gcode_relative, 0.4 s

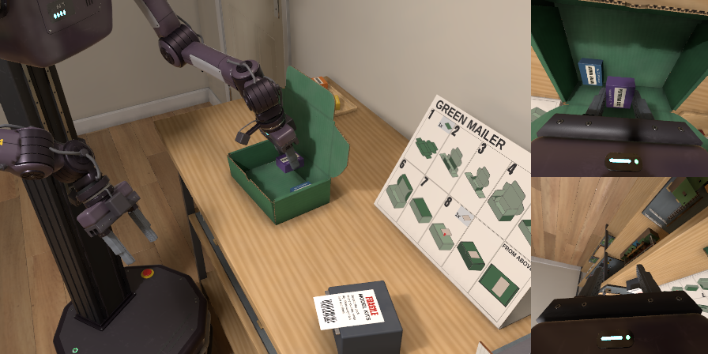R 434 -255 139, 58 0 -82, 0 100 0, 60. L 530 201 86, 16 26 -95, -85 53 0, 45. Base. Camera 1059 -793 860, -42 69 -59, 88 48 -6

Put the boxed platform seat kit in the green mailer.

T1 G91 G1 X0.0 Y0.2 Z0.0
T2 G91 G1 X-0.6 Y-0.4 Z-53.1 A0.3 B0.2 C0.1 S58.6
